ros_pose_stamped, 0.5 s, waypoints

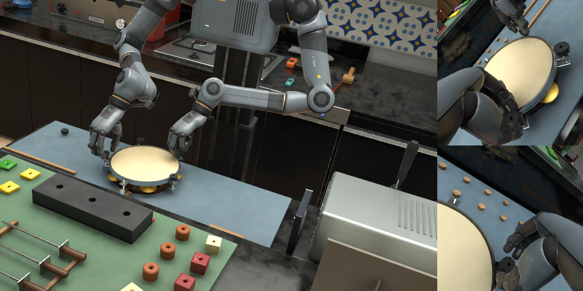R 500 -231 82, -1 0 -100, 95 -32 -1, 30, tips 17 24 123, 26 70 124, 6 70 125, -13 40 66. L 373 -39 79, 0 1 -100, -89 45 0, 18, tips 16 -29 124, 25 -63 124, 6 -64 124, -13 -40 61. Base. Camera 1590 373 815, -85 -20 -48, -30 94 14
right_pose: {position: {x: 0.4996, y: -0.2307, z: 0.0822}, orientation: {x: -0.811, y: -0.585, z: 0.002, w: 0.003}}
right_gripper: {position: 0.0303}
right_thumb: {thumb_x: 0.0169, thumb_y: 0.0235, thumb_z: 0.1231}
right_index: {index_x: 0.0256, index_y: 0.0702, index_z: 0.1243}
right_middle: {middle_x: 0.0056, middle_y: 0.0704, middle_z: 0.1246}
right_ring: {ring_x: -0.0131, ring_y: 0.0403, ring_z: 0.0659}
left_pose: {position: {x: 0.3733, y: -0.0392, z: 0.0791}, orientation: {x: -0.523, y: 0.852, z: 0.005, w: 0.004}}
left_gripper: {position: 0.0183}
left_thumb: {thumb_x: 0.0164, thumb_y: -0.0287, thumb_z: 0.1237}
left_index: {index_x: 0.0250, index_y: -0.0633, index_z: 0.1239}
left_middle: {middle_x: 0.0056, middle_y: -0.0636, middle_z: 0.1241}
left_ring: {ring_x: -0.0132, ring_y: -0.0403, ring_z: 0.0609}
base: {forward: 0.0000, left: 0.0000, turn_left: 0.000}

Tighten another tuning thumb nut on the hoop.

right_pose: {position: {x: 0.4974, y: -0.2323, z: 0.0809}, orientation: {x: -0.479, y: -0.878, z: 0.001, w: 0.007}}
right_gripper: {position: 0.0307}
right_thumb: {thumb_x: 0.0170, thumb_y: 0.0232, thumb_z: 0.1231}
right_index: {index_x: 0.0260, index_y: 0.0699, index_z: 0.1243}
right_middle: {middle_x: 0.0056, middle_y: 0.0708, middle_z: 0.1246}
right_ring: {ring_x: -0.0132, ring_y: 0.0403, ring_z: 0.0664}
left_pose: {position: {x: 0.3708, y: -0.0407, z: 0.0788}, orientation: {x: -0.037, y: 0.999, z: 0.006, w: -0.002}}
left_gripper: {position: 0.0033}
left_thumb: {thumb_x: 0.0174, thumb_y: -0.0388, thumb_z: 0.1214}
left_index: {index_x: 0.0250, index_y: -0.0612, index_z: 0.1235}
left_middle: {middle_x: 0.0056, middle_y: -0.0611, middle_z: 0.1233}
left_ring: {ring_x: -0.0132, ring_y: -0.0408, ring_z: 0.0579}
base: {forward: 0.0000, left: 0.0000, turn_left: -0.001}
